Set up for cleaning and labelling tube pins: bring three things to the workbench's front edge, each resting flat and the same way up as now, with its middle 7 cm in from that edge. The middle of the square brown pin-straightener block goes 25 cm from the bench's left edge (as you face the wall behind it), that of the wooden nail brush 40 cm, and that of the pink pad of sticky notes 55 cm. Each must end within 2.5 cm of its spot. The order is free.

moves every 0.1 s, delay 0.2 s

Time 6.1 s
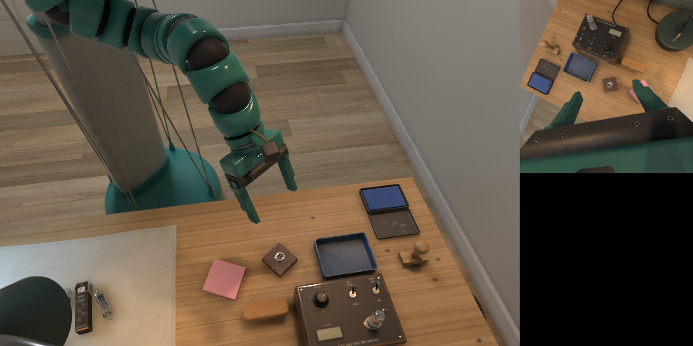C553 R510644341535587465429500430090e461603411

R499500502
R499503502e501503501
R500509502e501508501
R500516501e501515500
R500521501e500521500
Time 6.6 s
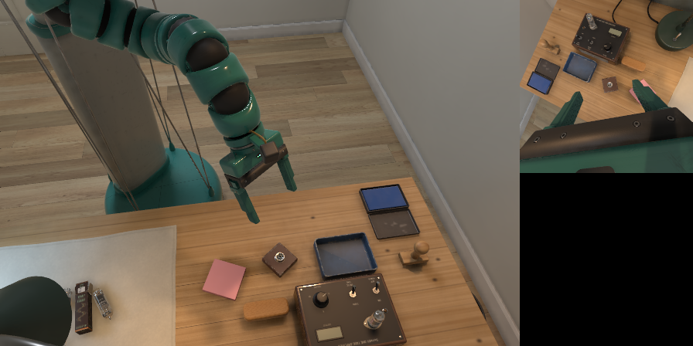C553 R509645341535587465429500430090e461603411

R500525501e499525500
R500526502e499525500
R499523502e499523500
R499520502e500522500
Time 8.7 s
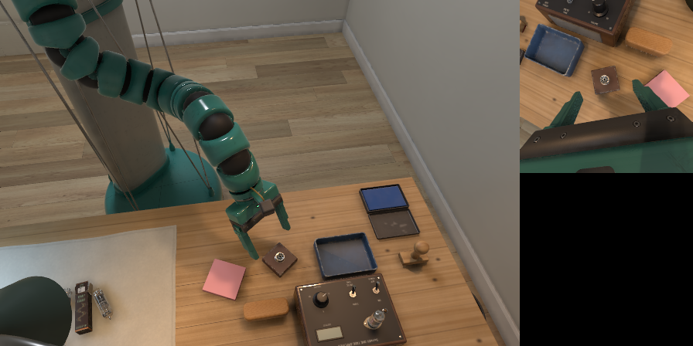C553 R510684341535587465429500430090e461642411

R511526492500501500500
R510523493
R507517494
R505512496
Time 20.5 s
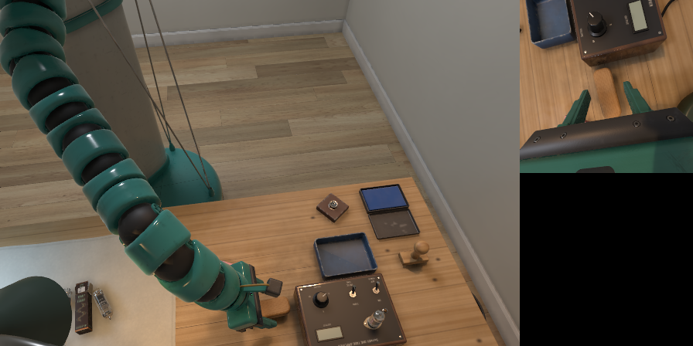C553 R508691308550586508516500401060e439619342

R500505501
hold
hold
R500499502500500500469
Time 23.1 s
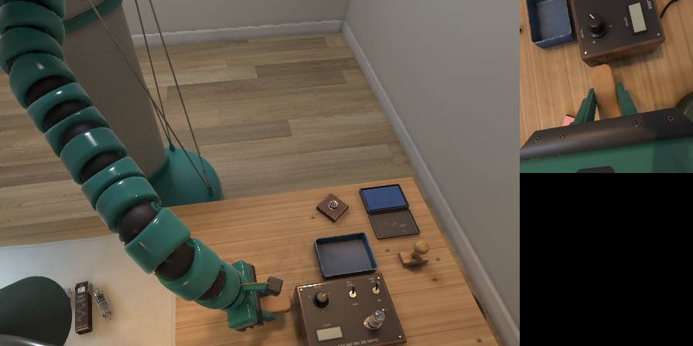C553 R508688308549587507516500401035e439618342

hold
hold
hold
hold
hold
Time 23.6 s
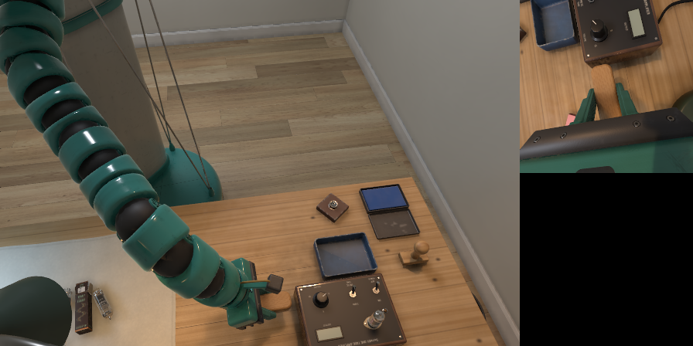C553 R508686308549587508516500401035e438617342

R500491512
R501484524e491493512
R499484534
R497489540e488500522
R498492534e491507524
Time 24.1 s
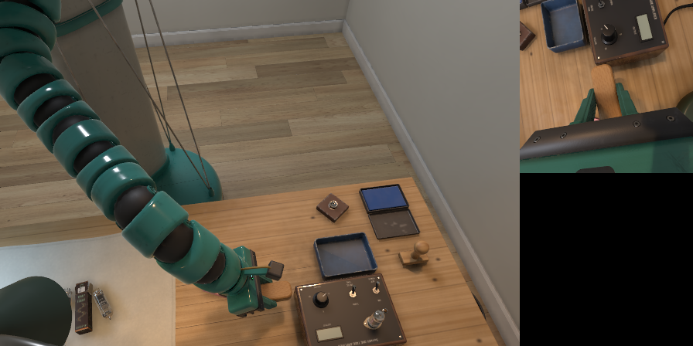C553 R508683314549587507515499401035e436616345

R499494521e497509516
R499498511e500508509
R501498508500499500500e502507508
R508492509498498499500e512512514
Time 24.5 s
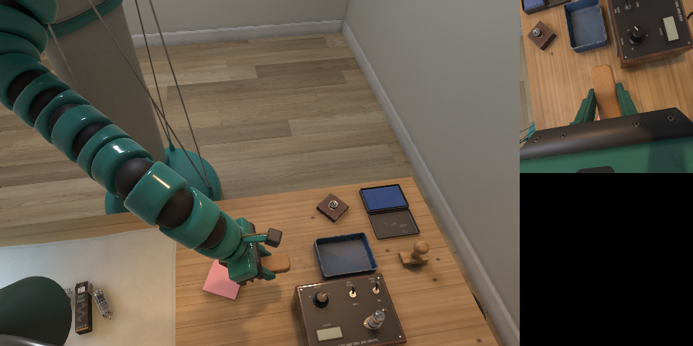C553 R508680326550587507516500401035e432616355

R510490508498498498500e519521523
R500499509500500500500e521527529
R490508510501502502500e517524529
R491507510e512515522
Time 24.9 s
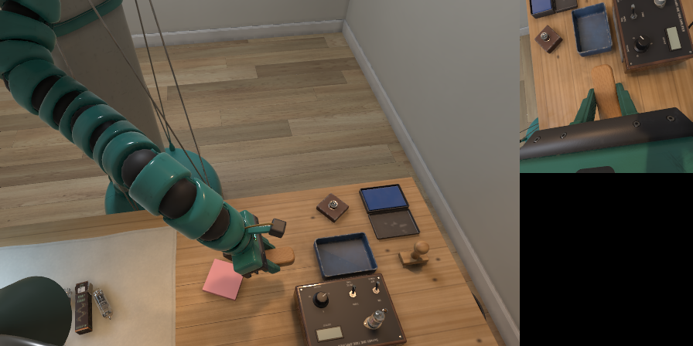C553 R510677329551586507518498402035e436621361

R497503510e508507515
R499501510e507504511
R499499510500500500500e506503511
R499498508e506503509
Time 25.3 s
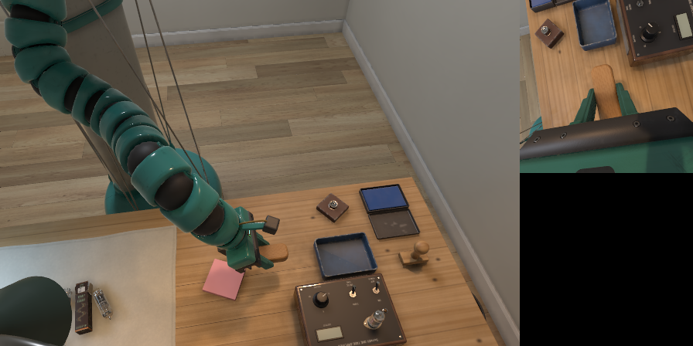C553 R507680332549587507516499401035e442628371

R499499509e505502509
R500499515e511504517
R501498526e517505531
R502499536e521505541
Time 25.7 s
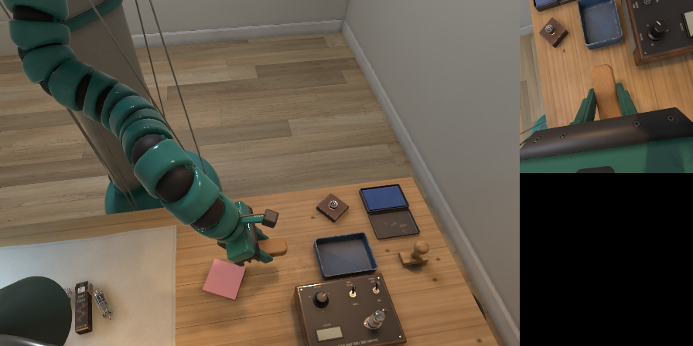C553 R507680335550587507516499401035e445629377

R505500543e521505546
R509500549e521504547
R513507550
R515517545500500501500
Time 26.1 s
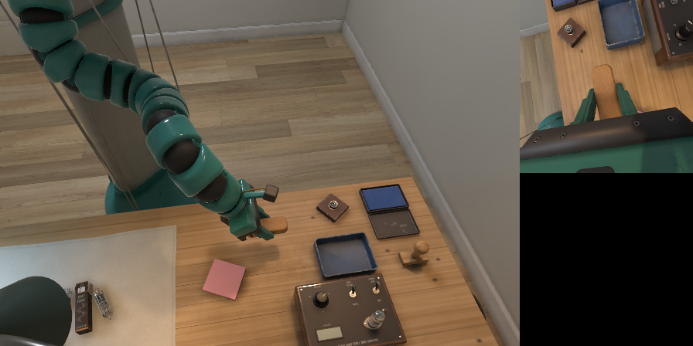C553 R508680351550586507515499401035e453631393

R512525533
R507529519
R503525508
R500517503e493534496
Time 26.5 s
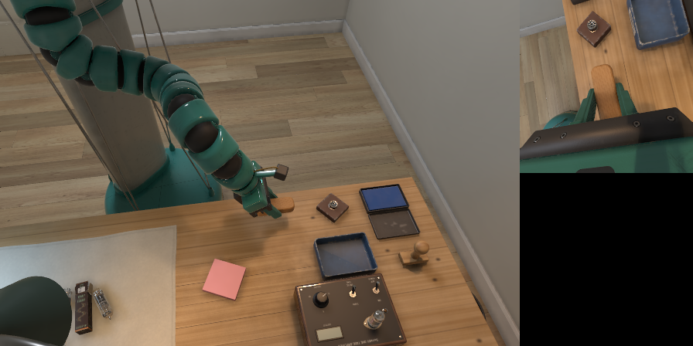C553 R513688367549587508516500401035e458635410

R499509502500500500523e494530495
R501502500
hold
R499500501
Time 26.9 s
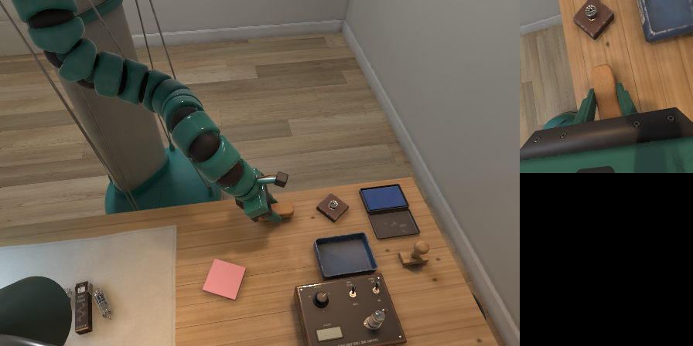C553 R514695367549587508516500401035e456646411

hold
R500498501
hold
R500499501
hold
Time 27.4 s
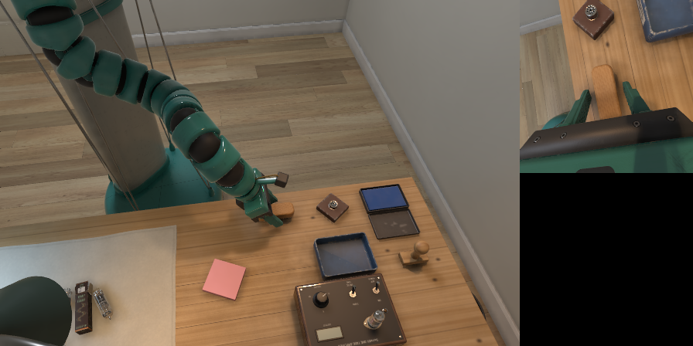C553 R514695368549587508516500401058e456646410

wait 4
R500500500
hold
hold
hold
R497487501
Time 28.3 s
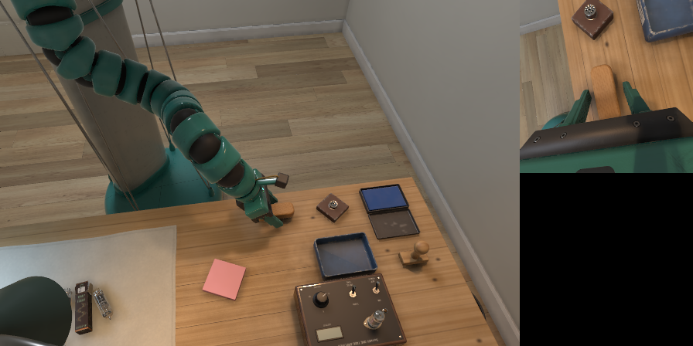C553 R514695367549587508516500401058e456646410

R493475500
R488467495500502500500
R482466488500505500540
R475473478500509500540e499483491
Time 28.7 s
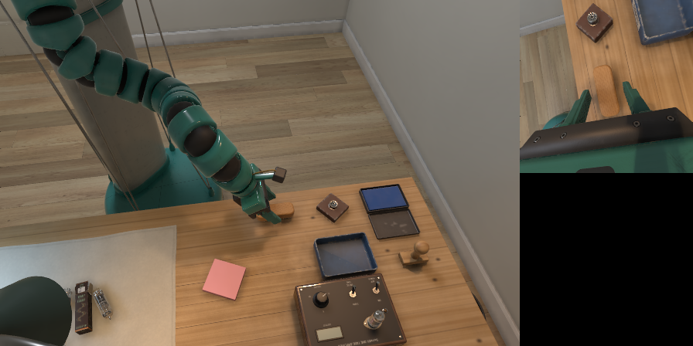C553 R513690367549587508516500401058e456644410

R470484468500511500540e495484488
R467493464500512501540
R466499462500514501523
R466502462500514500500
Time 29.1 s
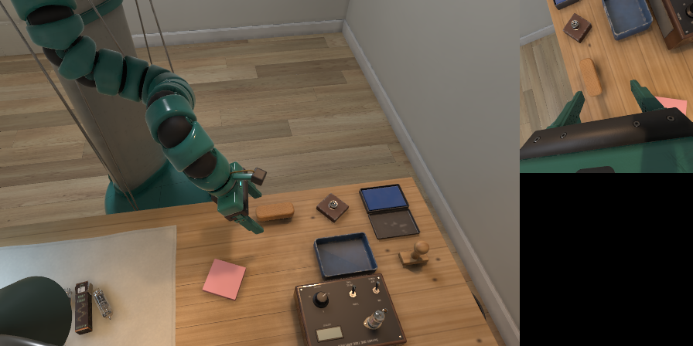C553 R501679356551586501502500400094e455638407

R466505462500513500500
R468506465500512500500
R472506469500511500500
R476506474499508500500
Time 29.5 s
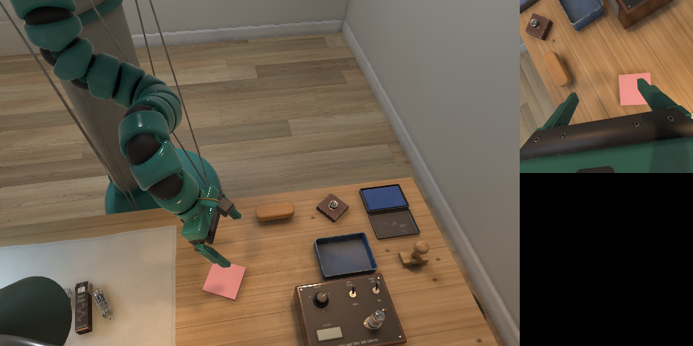C553 R487681339549586491482500402106e449639398

R482505480499505500500e491500488
R488503489500503501500e495499492
R494500496500502500500
hold
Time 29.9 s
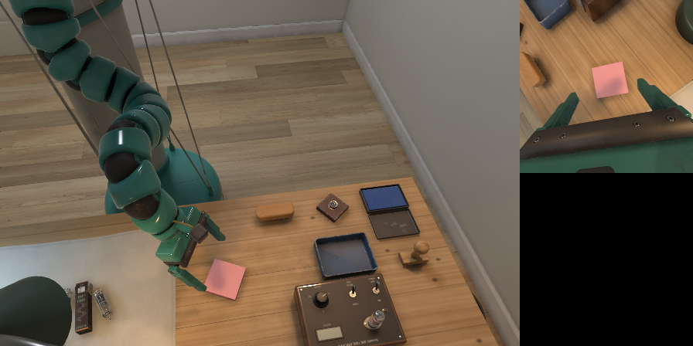C553 R477684329548586486472500404106e444641392

hold
hold
R506510499
R512521497
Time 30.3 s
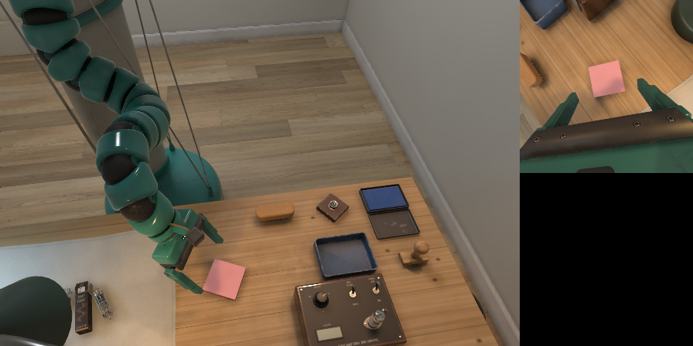C553 R477684328548586485471500404106e443641391

R514525497
R514523498
R511518499
R507512499
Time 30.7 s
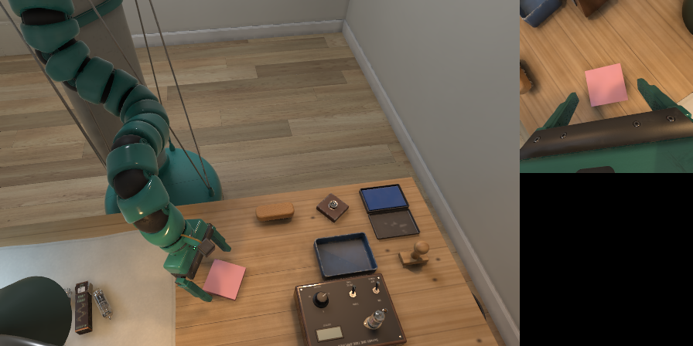C553 R481691326548587486471500404106e442644390

R503505500
hold
hold
R500499501499500500463
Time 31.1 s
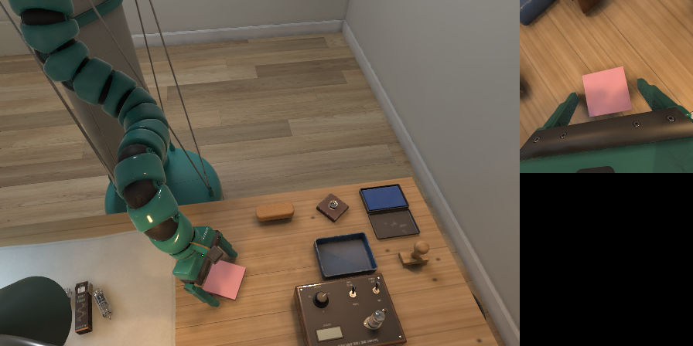C553 R484697326548587486471500404106e442647389

hold
hold
hold
hold
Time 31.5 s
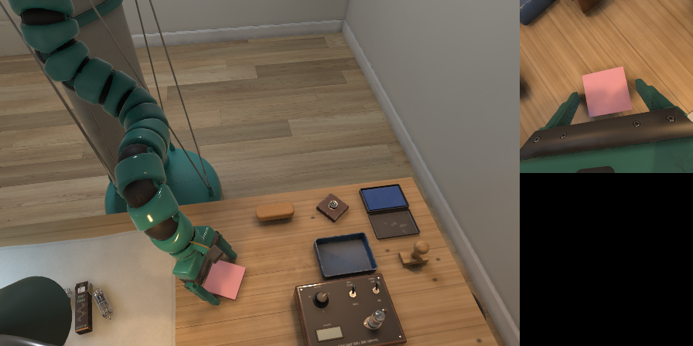C553 R484697326548586485471500404089e442647389

hold
hold
R500499501500500500494
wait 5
R500490501500500500490
R500480501
R500477501
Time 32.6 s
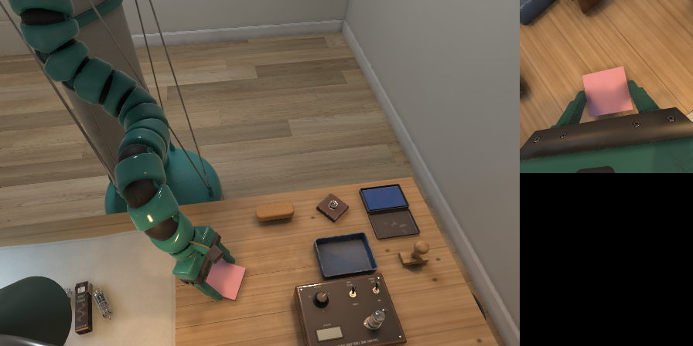C553 R484697326548586485471500404075e442647389

R500481502
R500488502
hold
hold
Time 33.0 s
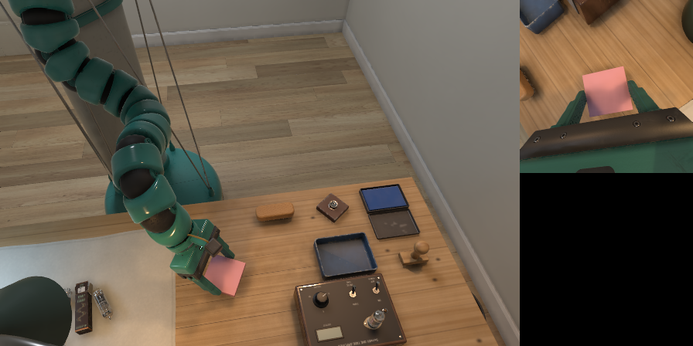C553 R484690326548586485471499404074e444643389

R500499501
hold
R498496507
R496492518
R494490531e509496528
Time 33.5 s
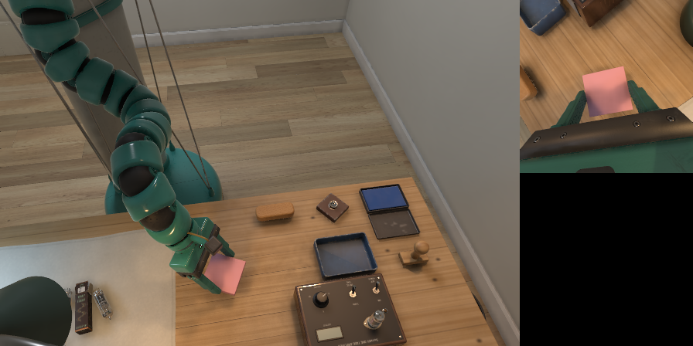C553 R484688326548586485471500404074e444643389

R491491541e509497538
R489495547501500501500e507500542
R489498549e505500545
R490504549e502501545
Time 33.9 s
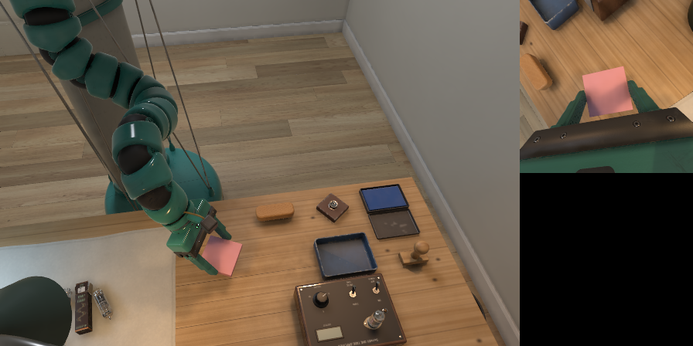C553 R482685337549586484471499404074e447642401

R490513545
R492520533
R495525518
R498524508
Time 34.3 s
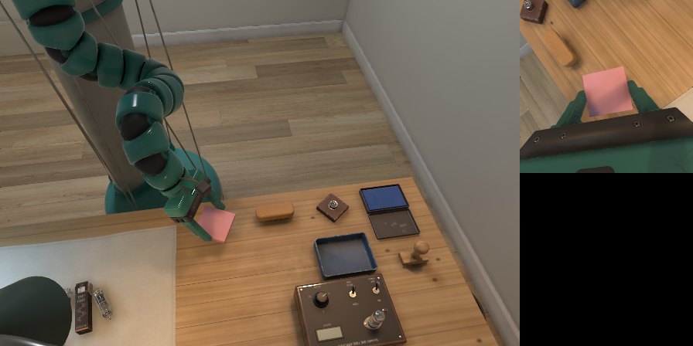C553 R477687356548586485471500404074e447643419

R499516503
R499508502499501500523
R500503502500500500500
R500501502
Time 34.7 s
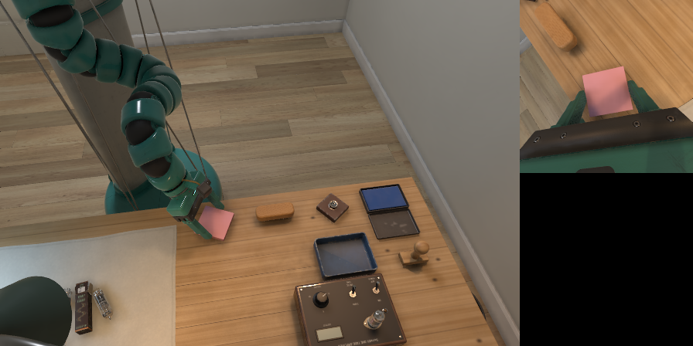C553 R476696361548587485471500404074e445648425

hold
hold
hold
hold
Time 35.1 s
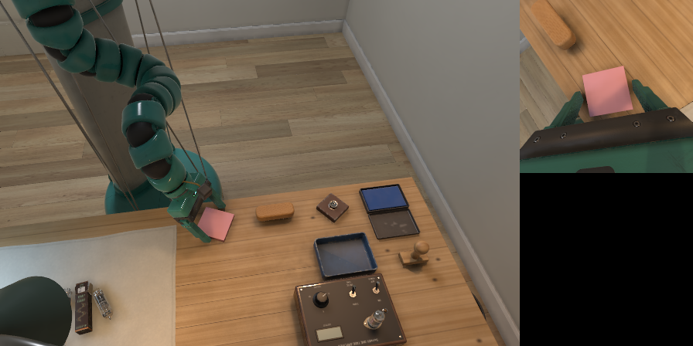C553 R476697361548587486471500404098e444648425

hold
R500488501
R500477501
R500472501e507486497
R500472500e510481497
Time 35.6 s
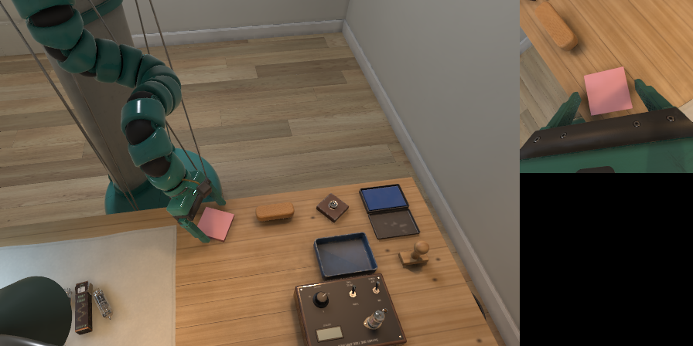C553 R476694361548587486471500404097e445648425

R501476500e511479498
R500481500e508485498
R500488501
hold
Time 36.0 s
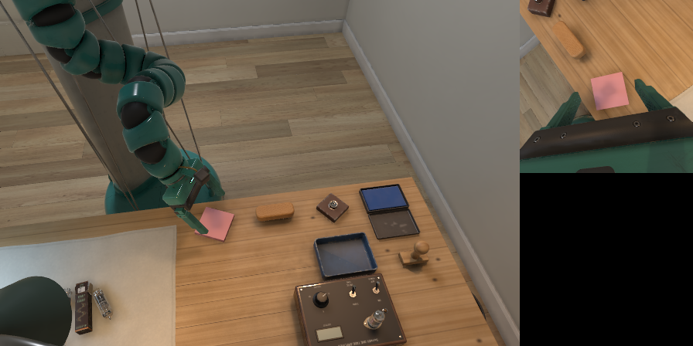C553 R476684361548587486471500404097e448641424

hold
hold
hold
hold
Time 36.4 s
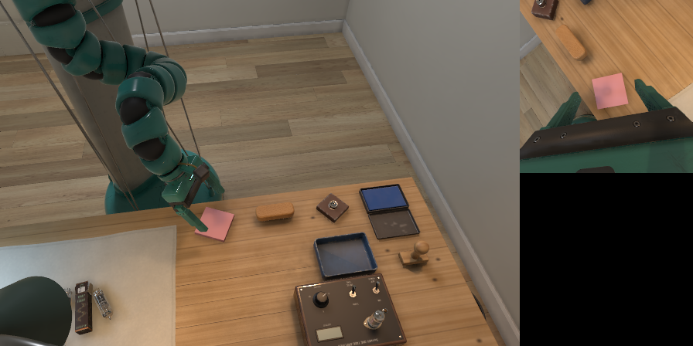C553 R476682361548587486471500404097e449639423

hold
hold
hold
hold
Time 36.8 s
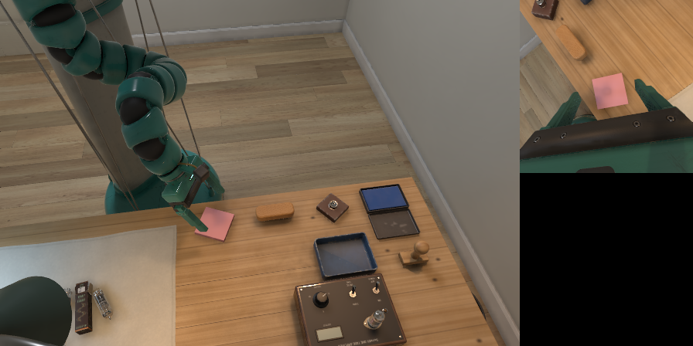C553 R476682361548587486471500404097e449639423

hold
hold
hold
hold
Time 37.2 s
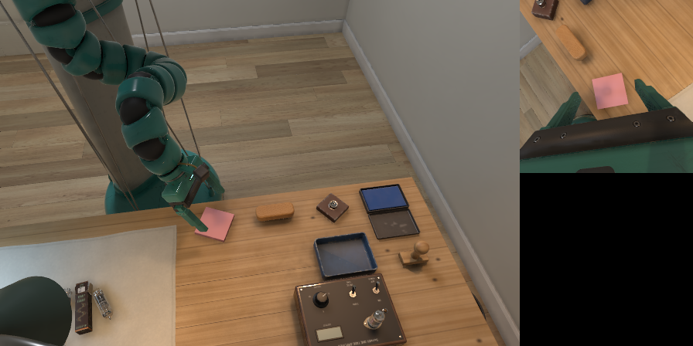C553 R476682361548587486471500404097e449639423

done
